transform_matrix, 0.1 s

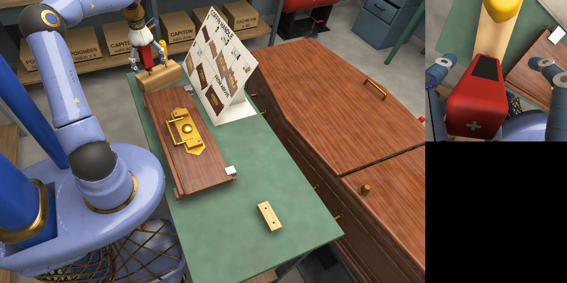R 303 464 156, 6 0 -100, 9 -100 0, 114, tips 0 -72 147, 53 31 147, -53 31 147. Base. Camera 187 -467 809, 25 56 -79, 92 -38 2
matrix: 0.995 0.086 0.057 0.303 0.086 -0.996 0.005 0.464 0.058 0.000 -0.998 0.156; gripper: 0.114; thumb: 0.000 -0.072 0.147; index: 0.053 0.031 0.147; middle: -0.053 0.031 0.147
base: 0.000 0.000 0.000

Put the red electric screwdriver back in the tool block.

matrix: 0.995 0.086 0.059 0.303 0.085 -0.996 0.006 0.463 0.059 -0.001 -0.998 0.166; gripper: 0.111; thumb: 0.000 -0.067 0.147; index: 0.054 0.030 0.147; middle: -0.053 0.030 0.147
